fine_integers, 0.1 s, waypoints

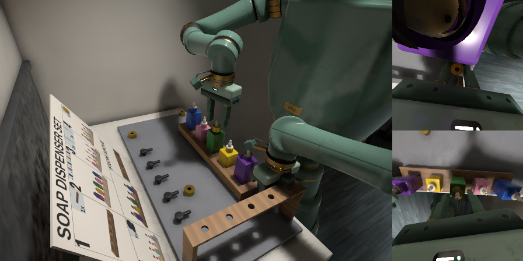R 335 -108 157, 0 0 -100, 29 -96 0, 45. L 310 120 27, 0 0 -100, -100 0 0, 29. Base. Camera 687 368 493, -42 -73 -54, -88 48 4
33508,-10769,15673,-31056,-4539,-38,4505,30978,12005,2743,-22211,22150,5,2908,0,0,0

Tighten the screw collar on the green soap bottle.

33508,-10769,17673,-30941,-5512,-31,4505,30986,11984,2709,-22157,22196,-12,0,36,40,-13
